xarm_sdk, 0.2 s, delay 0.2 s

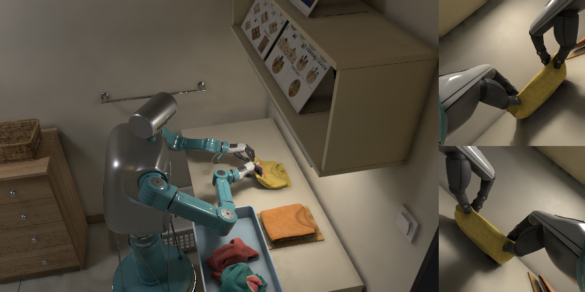R 591 11 86, 66 18 -73, 71 19 68, 3, tips 15 34 125, 20 53 126, 4 52 127. L 590 131 87, 66 -17 -74, -71 19 -68, 0, tips 15 -36 125, 20 -52 126, 4 -51 126. Base. Camera 180 -1426 1378, 13 79 -60, 98 -18 -3
right.set_servo_cartesian([591.3, 11.4, 86.1, 137.0, -0.1, 105.2])
right.set_gripper_position(26)
right.move_thumb(14.9, 34.5, 125.3)
right.move_index(20.2, 52.8, 126.3)
right.move_middle(4.0, 51.9, 126.6)
left.set_servo_cartesian([589.6, 131.3, 87.4, -137.3, -0.1, -104.7])
left.set_gripper_position(2)
left.move_thumb(15.3, -36.1, 125.4)
left.move_index(20.2, -52.0, 126.1)
left.move_middle(4.5, -50.7, 126.1)
base.move(0.0, 0.0, 0.0)

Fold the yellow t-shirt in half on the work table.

right.set_servo_cartesian([569.4, 10.4, 62.5, 141.8, 0.1, 105.2])
right.set_gripper_position(0)
right.move_thumb(16.5, 55.3, 118.2)
right.move_index(19.9, 38.6, 120.9)
right.move_middle(4.7, 43.4, 122.2)
left.set_servo_cartesian([568.2, 130.4, 64.5, -141.7, -0.1, -104.7])
left.set_gripper_position(0)
left.move_thumb(16.8, -56.4, 118.4)
left.move_index(19.5, -37.6, 121.1)
left.move_middle(4.1, -44.3, 122.8)
